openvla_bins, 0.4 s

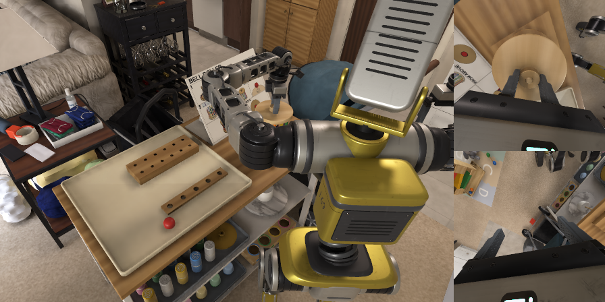R 663 -90 943, 0 74 67, -100 -2 2, 110. L 189 -173 1187, 0 74 67, 4 67 -74, 39. Base. Camera 858, 0 -74 -67

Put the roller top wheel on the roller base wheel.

128 128 128 128 128 128 255 127 129 129 127 134 133 0 128 128 128
